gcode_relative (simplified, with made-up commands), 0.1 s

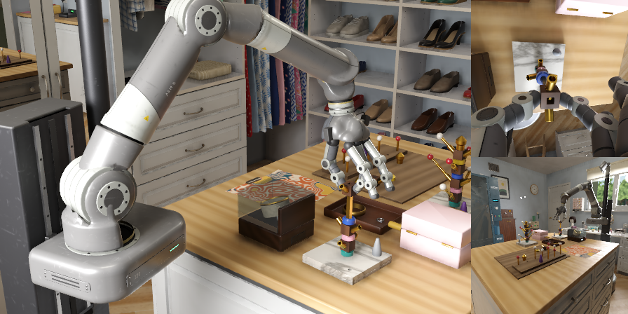R 390 525 218, 17 -5 -98, 93 -32 17, 23, tips 0 -24 176, 30 95 176, 0 22 178, -30 95 176. Base. Camera 867 -889 823, -46 82 -34, 87 48 -2

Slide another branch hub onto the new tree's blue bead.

G91 G1 X-0.2 Y0.3 Z-3.5 A0.0 B0.0 C0.0 S8.7
